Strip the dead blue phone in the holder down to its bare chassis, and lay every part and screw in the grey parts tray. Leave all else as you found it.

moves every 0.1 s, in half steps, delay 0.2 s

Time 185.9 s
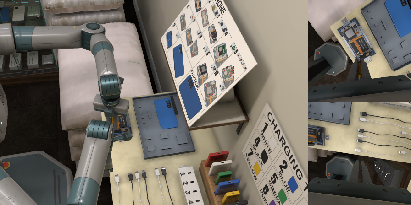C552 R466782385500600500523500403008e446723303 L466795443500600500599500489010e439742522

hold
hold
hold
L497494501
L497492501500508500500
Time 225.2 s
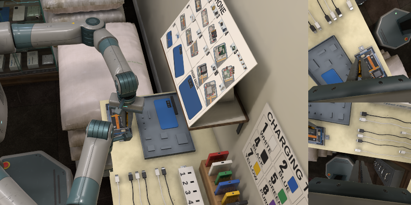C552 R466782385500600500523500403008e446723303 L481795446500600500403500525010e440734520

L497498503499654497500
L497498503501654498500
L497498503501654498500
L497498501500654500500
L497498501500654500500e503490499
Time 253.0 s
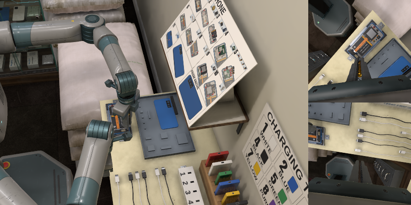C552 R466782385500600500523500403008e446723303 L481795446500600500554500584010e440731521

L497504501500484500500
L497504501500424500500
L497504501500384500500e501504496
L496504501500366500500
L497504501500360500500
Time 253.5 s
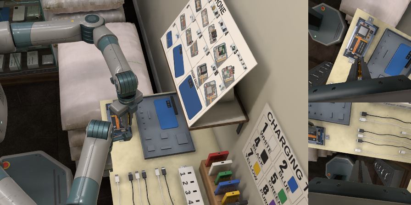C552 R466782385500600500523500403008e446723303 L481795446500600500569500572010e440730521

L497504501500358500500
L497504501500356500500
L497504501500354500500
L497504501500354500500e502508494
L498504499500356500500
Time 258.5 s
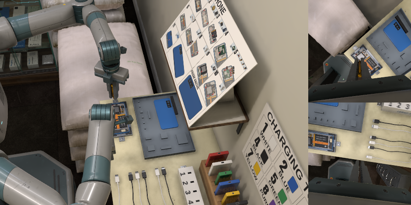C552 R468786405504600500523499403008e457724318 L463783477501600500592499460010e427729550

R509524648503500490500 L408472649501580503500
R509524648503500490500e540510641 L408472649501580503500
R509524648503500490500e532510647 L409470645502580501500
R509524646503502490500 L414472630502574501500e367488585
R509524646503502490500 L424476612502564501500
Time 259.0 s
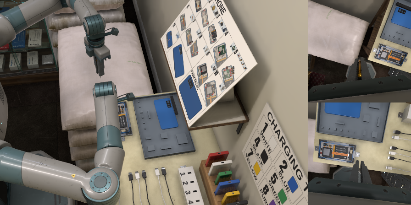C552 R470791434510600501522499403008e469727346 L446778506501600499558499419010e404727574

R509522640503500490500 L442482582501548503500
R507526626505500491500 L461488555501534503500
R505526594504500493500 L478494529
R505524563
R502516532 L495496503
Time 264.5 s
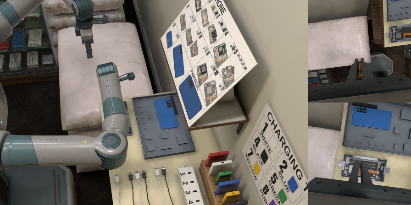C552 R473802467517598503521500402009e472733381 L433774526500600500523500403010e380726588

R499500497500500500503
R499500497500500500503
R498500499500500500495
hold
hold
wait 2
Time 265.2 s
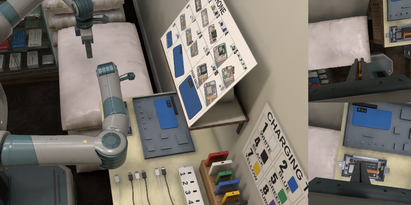C552 R473802468517598503521500402003e472733381 L433774526500600500523500403010e380726588

R499498497
R499496497
hold
R499494497
R499492497
R499490497
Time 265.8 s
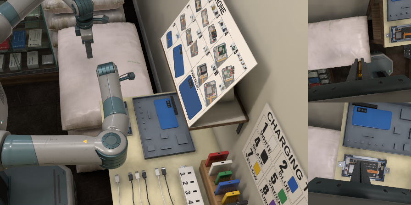C552 R473802468517598503521500402003e472733381 L433774526500600500523500403010e380726588

R499488497
R499488497
hold
hold
hold
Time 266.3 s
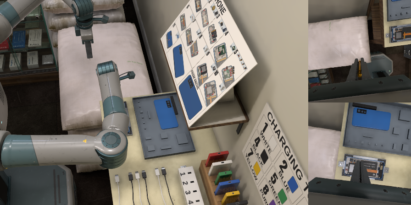C552 R473800467517598503521500402002e472732381 L433774526500600500523500403010e380726588

hold
R495486496500500500507
R487476496
R467476491
R449486488
R451500488
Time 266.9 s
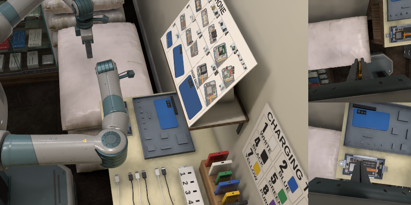C552 R472798467517598503521499402002e472731381 L433774526500600500523500403010e380726588

R465510491
hold
L499498497
hold
hold
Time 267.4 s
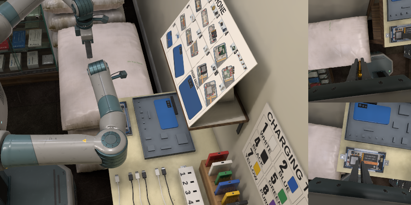C552 R465799466517598503521499402009e472731381 L433774526500600500523500403010e380726588

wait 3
R499506497
R498512499
R499516497
R499514497
R497512497
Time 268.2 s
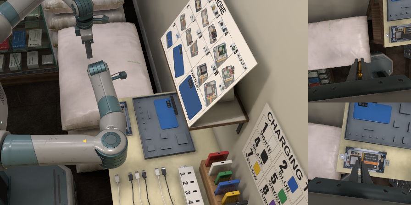C552 R465800466517598503521499402009e472732381 L433774526500600500523500403010e380726588

R497508497
hold
hold
R498500499502500501503
R498500499502500501503
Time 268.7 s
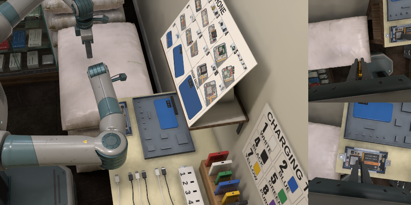C552 R465802466517598503521499402009e472733381 L433774526500600500523500403010e380726589

R498500499500500500495
hold
hold
hold
R499500497500500500506
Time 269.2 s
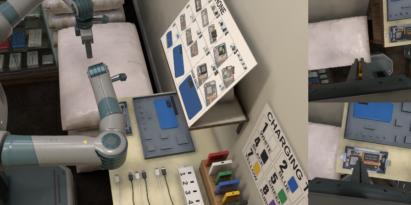C552 R465802466517598503521500402003e472733381 L433774526500600500523500403010e380726588

hold
hold
hold
hold
hold
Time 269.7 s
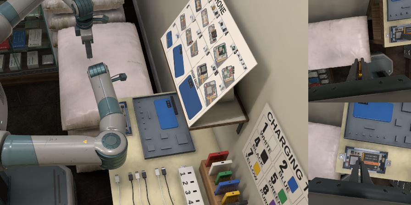C552 R465802466517599503521499402007e472733381 L433774526500600500523500403010e380726589

hold
R499500497502500501503
R499500497502500501503
R499500497500500500503
R499500497500500500496
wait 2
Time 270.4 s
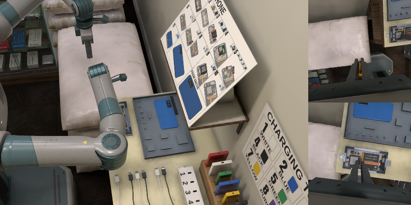C552 R465802466517599504521500402010e472734380 L433774526500600500523500403010e380726588

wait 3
R499498497
hold
R499496497
R501494498
R501492498
R499490497
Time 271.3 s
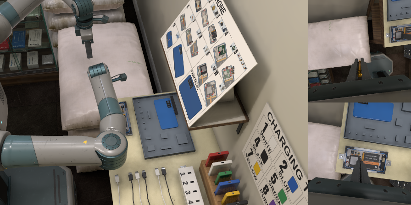C552 R465802466517599504521500402003e472733380 L433774526500600500523500403010e380726588

R498488499
R498488499
hold
hold
hold
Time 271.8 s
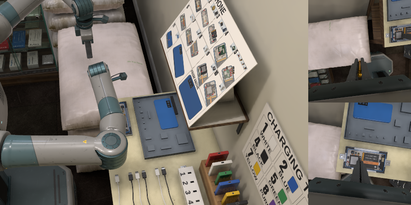C552 R465801466517599504521500402002e472732380 L433774526500600500523500403010e380726588

hold
R500488487498500499507
R502478473496502499500
R509476440492502498500
R516484406490502499500
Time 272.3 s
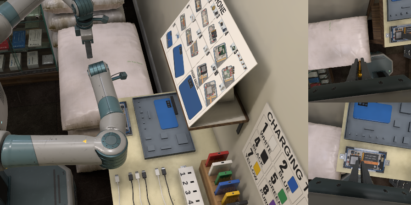C552 R465800465517599503521499402009e472732380 L433774526500600500523500403010e380726588

R517492388487502500500
R517498388487502500500
R511506415489502501500
R505510445492502499500
R502510473
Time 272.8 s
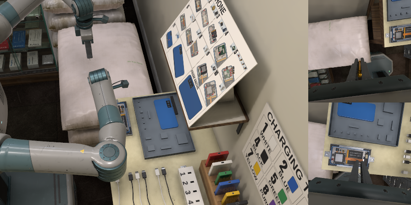C552 R468797448517598496520493402009e472729369 L433774525500600500523500403010e380726589

R500506487496500499500
hold
hold
hold
hold
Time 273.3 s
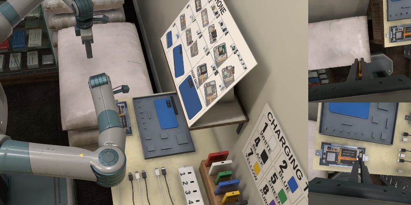C552 R469799443518598493519490402009e472729364 L433774526500600500523500403010e380726589

R498504499
R498510499
R498516499
R498514499
R498512499
R496508499
hold
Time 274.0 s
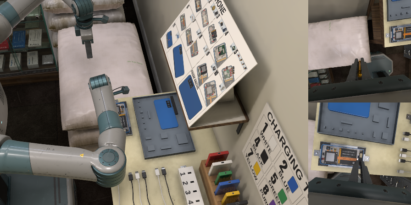C552 R469801443518598493519489403009e472730365 L433774526500600500523500403010e380726589

hold
hold
R499502497500500500503
R499502497500500500503
R498502499500500500496
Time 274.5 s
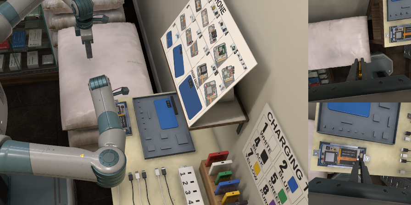C552 R469802443518598493519489402008e472731365 L433774526500600500523500403010e380726589

hold
hold
hold
hold
hold
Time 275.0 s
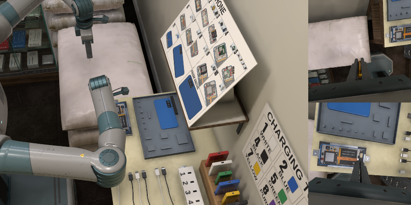C552 R469802443518598493519489403004e472731365 L433774526500600500523500403010e380726589

R499500497502500501505
hold
hold
R499500497500500500500
hold
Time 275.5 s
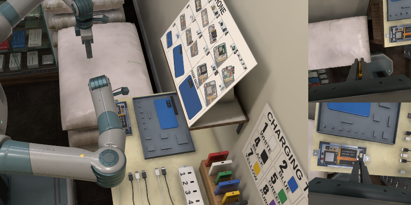C552 R469802443518598493519490402007e472731365 L433774526500600500523500403010e380726589

hold
hold
R498500499500500500503
R498500499500500500503
hold
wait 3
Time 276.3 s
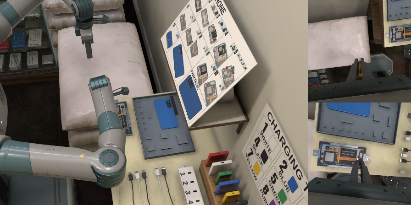C552 R469802443518598493519489403009e472731365 L433774526500600500523500403010e380726589

R498500499500500500503
R498500499502500501503
hold
R498500499502500501495
hold
hold
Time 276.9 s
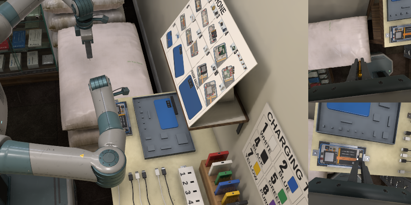C552 R469802443517598493519489402011e472731365 L433774525500600500523500403010e380726588

hold
R499500497
hold
hold
hold
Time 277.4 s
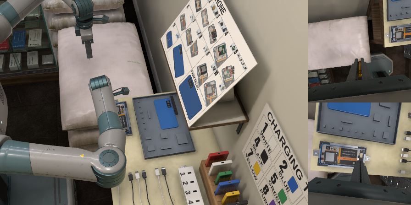C552 R469802443517598493519490402003e472731365 L433774526500600500523500403010e380726589

hold
R499498497
R499496497
R499494497
R501492498
R501490498
R501488498
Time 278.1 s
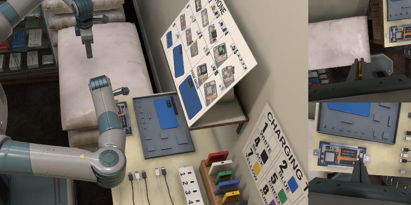C552 R469802443517598493519490402003e472731365 L433774526500600500523500403010e380726589

R499488497
hold
hold
hold
hold
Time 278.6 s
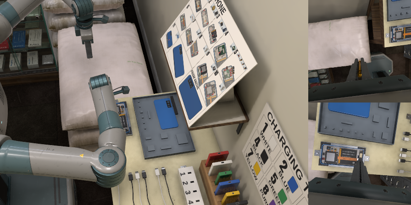C552 R469800443517598493519490402002e472730364 L433774526500600500523500403010e380726589

R499498497500500500507
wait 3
R498500499
R498504499
R498508499
R499510497
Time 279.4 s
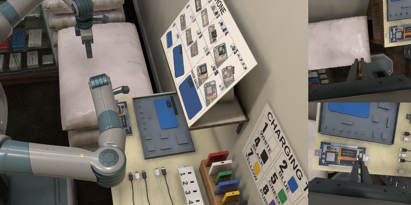C552 R469800443517598493519490402008e472730364 L433774526500600500523500403010e380726589

hold
R499504497
R498502499
hold
R498500499500500500503
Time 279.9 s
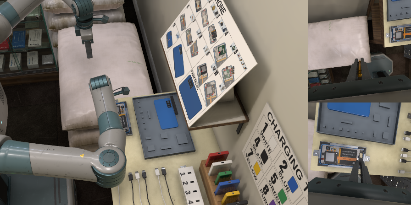C552 R469802443517598493519490402008e472731365 L433774526500600500523500403010e380726589

R499500497500500500503
R499500497500500500495
hold
hold
hold
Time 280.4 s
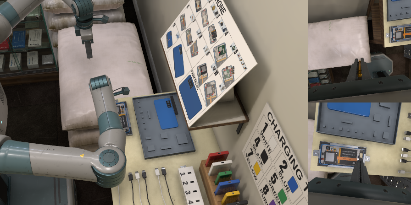C552 R469802443517598493519489402003e472731365 L433774526500600500523500403010e380726589

hold
hold
hold
R498498499501500498506
hold
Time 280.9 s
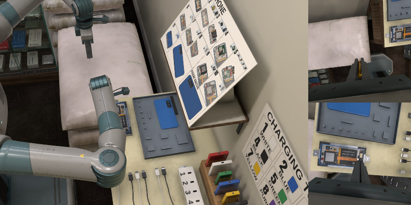C552 R469802443517598493519489402003e472731365 L433774526500600500523500403010e380726589

hold
hold
hold
R499500497
R499500497500500500503
R499500497500500500503
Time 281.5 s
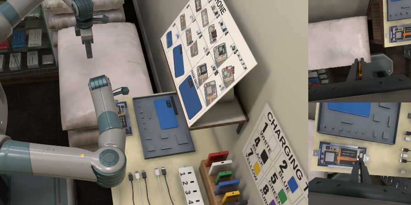C552 R469802444518598493519489402007e472731365 L433774526500600500523500403010e380726589

R498500499500500500497
hold
hold
hold
hold
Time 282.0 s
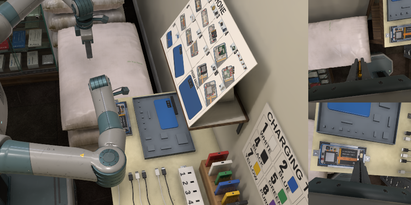C552 R469802444518598493519489402003e472731365 L433774526500600500523500403010e380726589

hold
R499500497502500501506
hold
hold
hold
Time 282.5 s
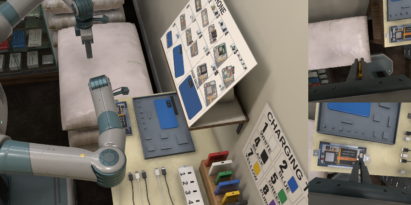C552 R469802444518598493519489402007e472731365 L433774526500600500523500403010e380726589

hold
hold
R499500497500500500503
R499500497500500500503
R498500499500500500497
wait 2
